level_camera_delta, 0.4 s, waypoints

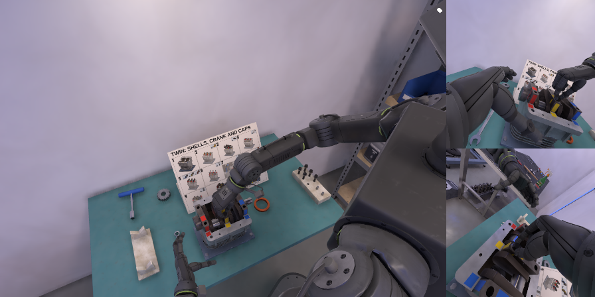R -26 751 417, 0 100 0, -87 0 -49, 2, tips 6 29 104, 15 49 106, 5 38 58, -8 34 52, -18 34 47. L -107 749 301, 51 36 78, 78 20 -59, 81, tips 12 25 95, 18 -104 95, 3 -104 96, -10 -104 93, -24 -101 75. Base. Camera 976, -3 72 70, 100 4 0

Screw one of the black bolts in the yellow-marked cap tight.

R500500502500500500507t507495500i498505500m500500499r500500500l500500500 L500500501t501501499i500500500m500499500l500500501 B500500500
